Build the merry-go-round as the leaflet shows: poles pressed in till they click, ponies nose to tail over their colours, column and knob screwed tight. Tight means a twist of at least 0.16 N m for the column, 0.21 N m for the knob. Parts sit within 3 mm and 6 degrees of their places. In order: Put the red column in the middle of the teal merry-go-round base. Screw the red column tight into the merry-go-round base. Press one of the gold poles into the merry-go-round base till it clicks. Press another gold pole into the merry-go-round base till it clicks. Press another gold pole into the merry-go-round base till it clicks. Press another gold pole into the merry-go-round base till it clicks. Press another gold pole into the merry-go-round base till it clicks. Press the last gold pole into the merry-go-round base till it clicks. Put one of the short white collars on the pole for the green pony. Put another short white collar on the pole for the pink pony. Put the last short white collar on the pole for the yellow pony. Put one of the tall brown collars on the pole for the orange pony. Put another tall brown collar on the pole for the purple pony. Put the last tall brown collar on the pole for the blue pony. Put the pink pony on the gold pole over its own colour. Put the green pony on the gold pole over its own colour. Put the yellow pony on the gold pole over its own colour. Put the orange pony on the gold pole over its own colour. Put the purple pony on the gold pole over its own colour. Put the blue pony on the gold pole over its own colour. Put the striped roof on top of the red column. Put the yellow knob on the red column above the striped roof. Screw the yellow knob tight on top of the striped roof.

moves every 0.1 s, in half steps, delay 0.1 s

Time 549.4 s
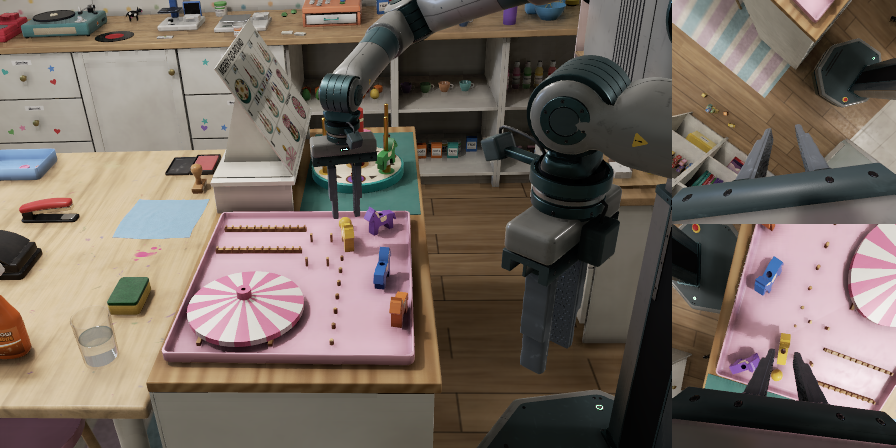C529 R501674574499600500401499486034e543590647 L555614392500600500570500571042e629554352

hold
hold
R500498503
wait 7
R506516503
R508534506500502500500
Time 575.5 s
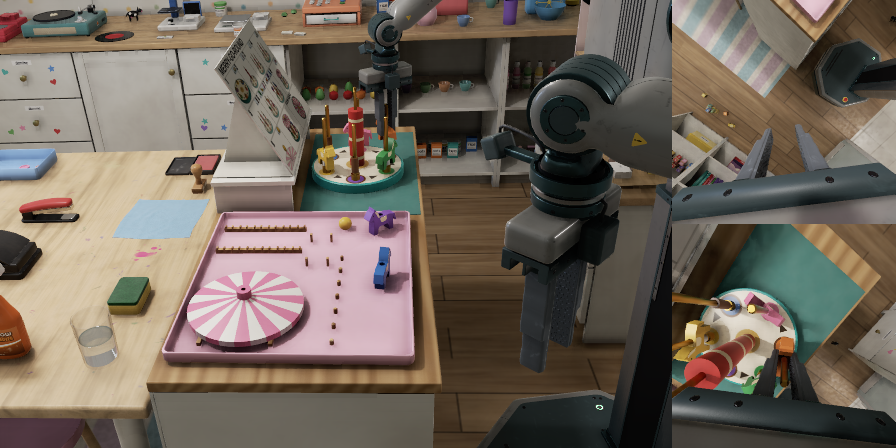C529 R528671675500600501590500544020e597554684 L555614393500600500570500571042e629555352

hold
hold
R503498500
R504484502
R506460500
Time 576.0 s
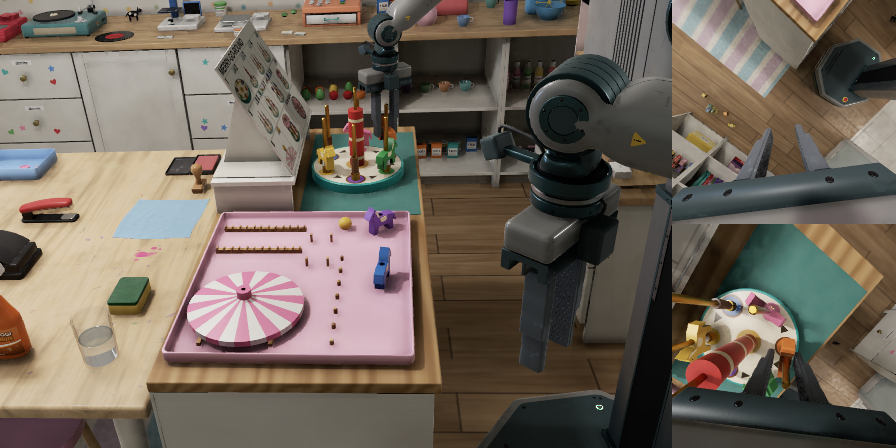C529 R528672675500600500590500544036e597555684 L554614393500600500570500571042e629555352

R503426500
R500394497
R499378490500494500503
R498378474500486500500
R497404445500470497495
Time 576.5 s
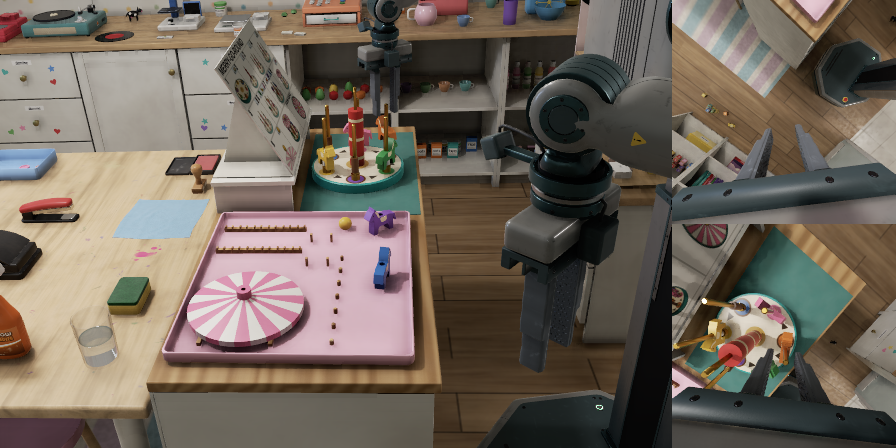C529 R528655675499600500589501546039e601547685 L555614393500600500570500571042e629555352

R493440411500452497500
R489472384499436499500
R489490368500428500500
R490496364500426500500
R493496361500426500500
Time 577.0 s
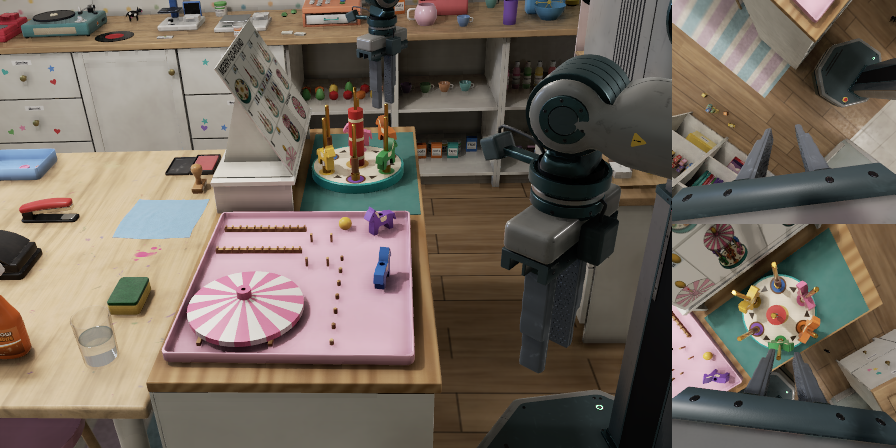C529 R526645655500600500566500575034e601547685 L554614393500600500570500571042e629555352

R493498364500426500500
R493502367499426501500e434564482
R490512370497426500500e424570475
R488524371499426499500e416574469
R487540375500426500500
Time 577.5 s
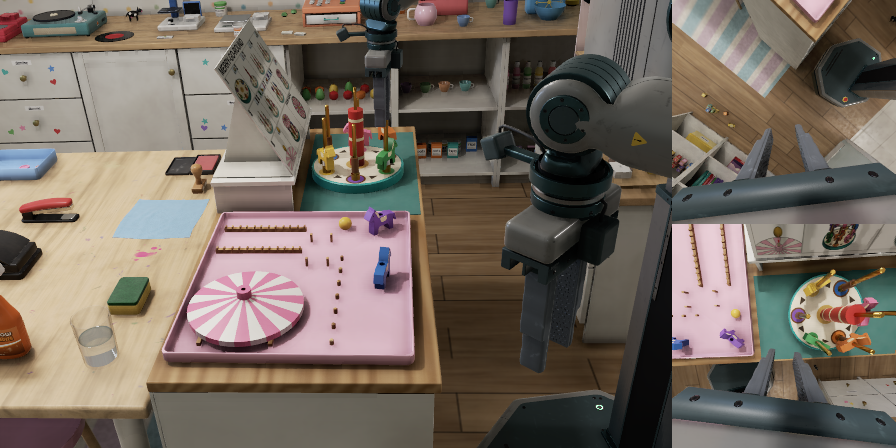C529 R524646628500600500520500598034e589559682 L555614392500600500570500571042e629555352

R488554379500426500500
R491564385500426500500
R491568388499426501500
R491570391499428501500
R489572395499432501500
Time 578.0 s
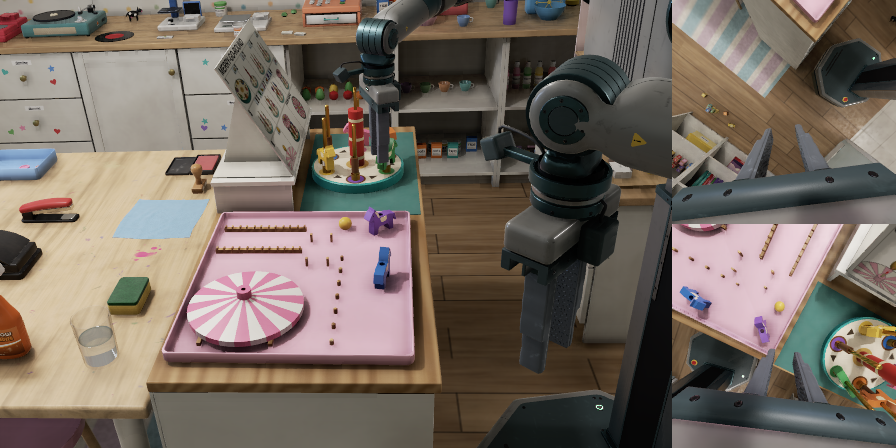C529 R521658604500600500468500595034e572577673 L554614392500600500570500571042e629555352

R493572413500446500500
R498570442500464500500
R501556469
R505536487499492501500
hold
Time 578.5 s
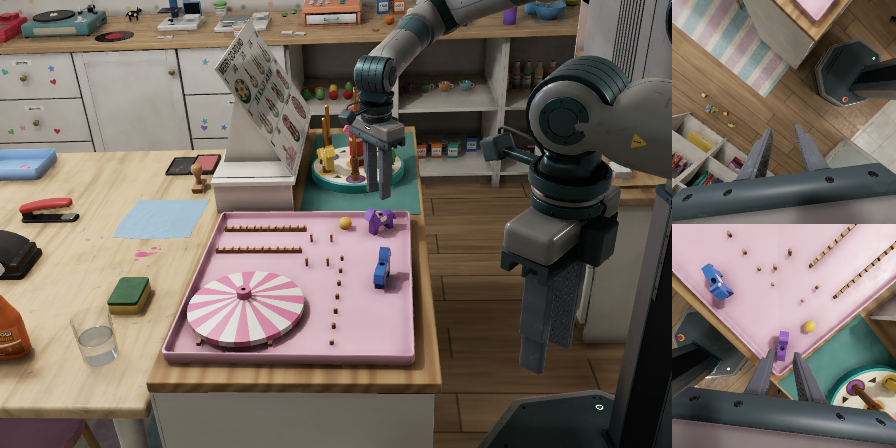C529 R519671590500600501441500581034e562590663 L554614392500600500570500571042e629555352

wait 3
R501498501
hold
hold
R501498504
hold
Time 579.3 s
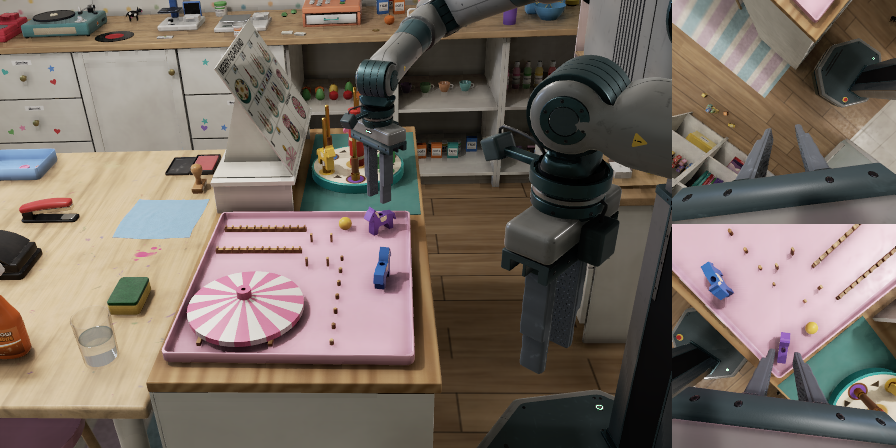C529 R520673590500600500440500580034e562591662 L555614392500600500570500571042e629555352

hold
R501498501
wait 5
R503518500
R503536500
R503554500
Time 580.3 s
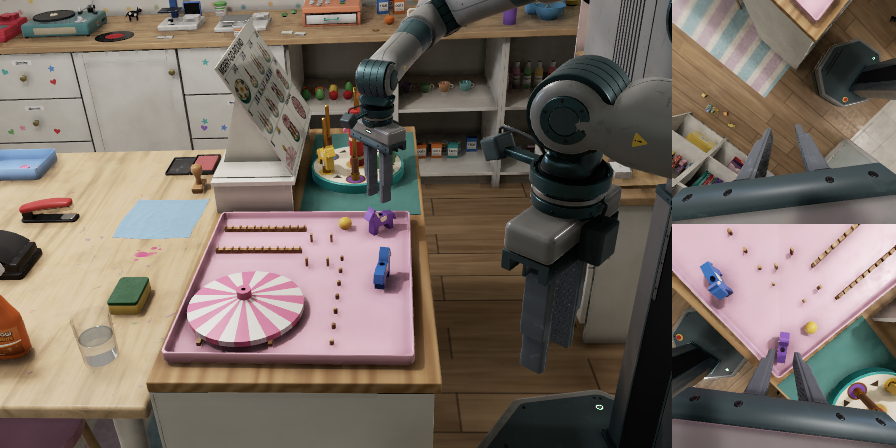C529 R520673590500600500440500580034e562591662 L555614392500600500570500571042e629555352

R503560503
R503560503
R506556503
R504538502
hold
